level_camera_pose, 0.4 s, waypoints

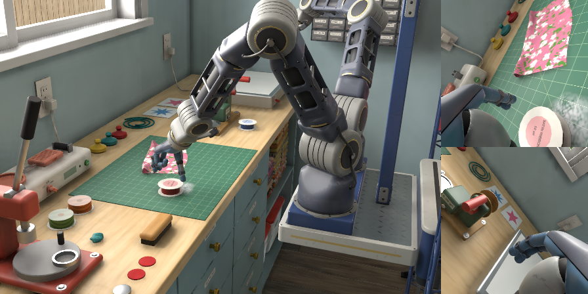R 239 406 2000, 0 100 0, -95 0 32, 60, tips 13 3 104, 20 76 105, 6 75 106, -8 34 55. L -130 593 1296, 0 100 0, 76 1 -66, 81, tips 12 10 103, 20 -88 105, 5 -90 106, -8 -34 55. Camera 1533, 1 37 93, 100 -1 0
R560601750500600500405500532060t500500500i500500500m500500500r500500500 L468648574500600500576501434081t500500500i500500500m500500500r500500500

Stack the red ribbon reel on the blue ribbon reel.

R560601750501600501405500532060t500499500 L468658574500600500576500434081t500501500i500498500
